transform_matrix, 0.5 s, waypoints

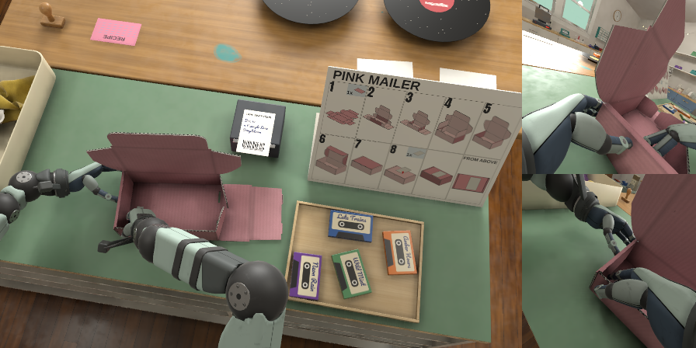R 510 21 36, -27 33 -91, 96 14 -23, 33, tips 32 44 100, 24 91 104, 3 90 105, -11 90 102. L 620 56 56, -41 -87 -29, -91 40 7, 66, tips 17 -10 106, 16 -89 104, 4 -89 107, -11 -90 102. Base. Camera 224 -263 1100, 38 0 -92, 1 -100 1
right matrix: -0.056 0.962 -0.267 0.510 0.934 0.145 0.327 0.021 0.354 -0.232 -0.906 0.036; gripper: 0.033; thumb: 0.032 0.044 0.100; index: 0.024 0.091 0.104; middle: 0.003 0.090 0.105; ring: -0.011 0.090 0.102
left matrix: -0.060 -0.912 -0.406 0.620 -0.295 0.404 -0.866 0.056 0.954 0.068 -0.293 0.056; gripper: 0.066; thumb: 0.017 -0.010 0.106; index: 0.016 -0.089 0.104; middle: 0.004 -0.089 0.107; ring: -0.011 -0.090 0.102
base: 0.000 0.000 0.000

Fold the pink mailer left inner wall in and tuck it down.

right matrix: -0.175 0.918 -0.356 0.514 0.928 0.274 0.252 0.024 0.330 -0.287 -0.900 0.031; gripper: 0.018; thumb: 0.029 0.050 0.097; index: 0.026 0.090 0.104; middle: 0.003 0.090 0.104
left matrix: -0.059 -0.910 -0.410 0.619 -0.294 0.408 -0.864 0.055 0.954 0.070 -0.292 0.056; gripper: 0.064; index: 0.016 -0.087 0.105; middle: 0.004 -0.086 0.107; ring: -0.010 -0.090 0.102
